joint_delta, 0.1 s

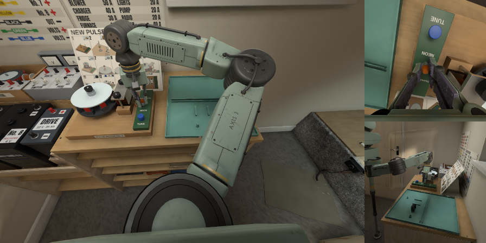R joints 38 108 -78 107 111 -95 56, 659 145 84, 0 0 -100, -26 97 0, 15. Torso joints 564. Base. Head -3 52. Camera 231 -4 467, 62 -4 -78, -6 -100 0

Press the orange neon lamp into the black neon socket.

R500499499501499501500493 B500500500 E501499
